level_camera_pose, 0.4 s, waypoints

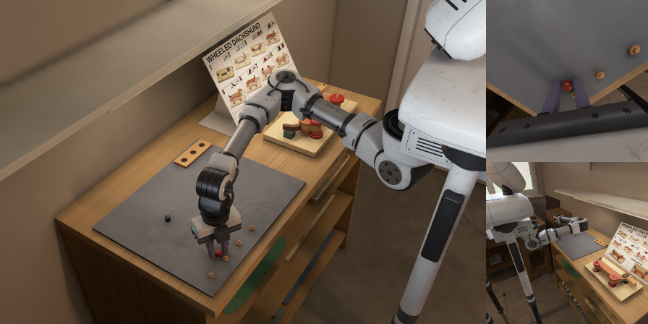R -75 932 774, 0 100 0, 89 0 45, 25. Base. Camera 956, -1 64 77, 100 1 0
R481733444500600500589500545025 B500500500

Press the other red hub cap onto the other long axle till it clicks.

R482732444500600500589500545009
